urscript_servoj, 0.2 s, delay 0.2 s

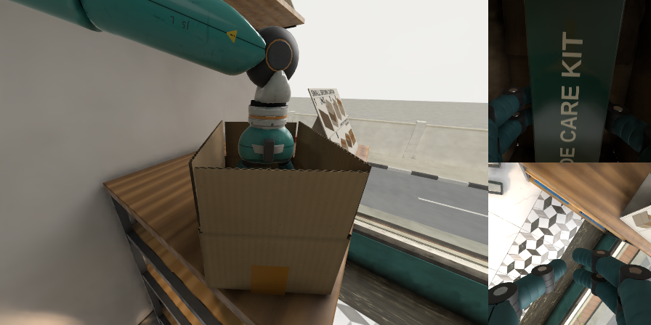R joints 80 79 -37 120 98 -103 54, 412 -258 323, 24 3 -97, 96 12 24, 6, tips 0 -12 145, 12 11 147, -12 11 146. L joints 96 32 -90 86 -88 73 -10, 467 14 67, 0 0 -100, 12 -99 0, 49, tips 0 33 145, 12 -33 146, -12 -33 146. Torso joints 478. Base. Head 8 24. Camera 200 13 266, 91 13 -41, 14 -99 0
servoj([1.4011, 1.3708, -0.6374, 2.0920, 1.7104, -1.8023, 0.9467]) # right
rq_move(244) # right
set_thumb([0.000, -0.012, 0.145]) # right
set_index([0.012, 0.011, 0.147]) # right
set_middle([-0.012, 0.011, 0.146]) # right
servoj([1.6821, 0.5576, -1.5754, 1.4962, -1.5295, 1.2697, -0.1748]) # left
rq_move(156) # left
set_thumb([0.000, 0.033, 0.145]) # left
set_index([0.012, -0.033, 0.146]) # left
set_middle([-0.012, -0.033, 0.146]) # left
set_torso([0.478])
set_base([0.000, 0.000, 0.0000])
set_head([0.1394, 0.4178])

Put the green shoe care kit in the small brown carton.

rq_move(243) # right
set_index([0.012, 0.011, 0.146]) # right
set_middle([-0.012, 0.011, 0.147]) # right
servoj([1.6774, 0.5552, -1.5777, 1.4932, -1.5332, 1.2655, -0.1755]) # left
rq_move(186) # left
set_thumb([0.000, 0.007, 0.137]) # left
set_index([0.012, -0.012, 0.141]) # left
set_middle([-0.012, -0.012, 0.141]) # left
set_base([0.000, 0.000, 0.0001])
